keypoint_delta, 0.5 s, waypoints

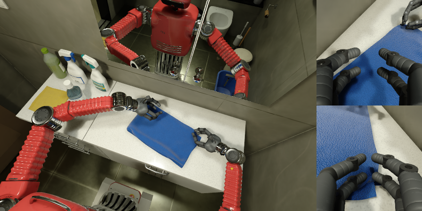R 262 878 311, -57 52 63, 62 -23 75, 7, tips 18 -12 147, 18 11 147, -18 12 147, -18 -12 147. L 34 796 417, 77 61 15, 20 0 -98, 29, tips 18 22 147, 18 -22 146, -18 -22 146, -18 22 146. Camera 922, 4 87 49, 100 -5 0

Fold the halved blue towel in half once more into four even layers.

R517502522467493456468505468t500499500i500501500m500499500r500498500 L500500500501500496499500505t500500500i500500500m500500500r500500500
